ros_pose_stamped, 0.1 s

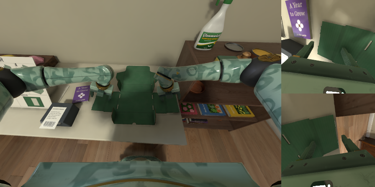R 471 -185 824, -1 -38 -92, -2 -92 38, 85. L 483 247 826, 1 39 -92, -2 -92 -39, 90. Base. Head 0 54. Camera 160 0 1314, 58 0 -81, 0 -100 0
right_pose: {position: {x: 0.4711, y: -0.1848, z: 0.8239}, orientation: {x: 0.981, y: -0.013, z: -0.002, w: 0.196}}
right_gripper: {position: 0.0852}
left_pose: {position: {x: 0.4835, y: 0.2473, z: 0.8257}, orientation: {x: -0.980, y: 0.011, z: -0.001, w: 0.198}}
left_gripper: {position: 0.0900}
base: {forward: 0.0000, left: 0.0000, turn_left: 0.000}
head: {pan: 0.002, tilt: 0.948}

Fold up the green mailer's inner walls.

right_pose: {position: {x: 0.4695, y: -0.1954, z: 0.8201}, orientation: {x: 0.996, y: -0.014, z: 0.000, w: 0.083}}
right_gripper: {position: 0.1052}
left_pose: {position: {x: 0.4820, y: 0.2580, z: 0.8220}, orientation: {x: -0.997, y: 0.012, z: 0.002, w: 0.081}}
left_gripper: {position: 0.1050}
base: {forward: 0.0000, left: -0.0001, turn_left: -0.001}
head: {pan: 0.004, tilt: 0.947}
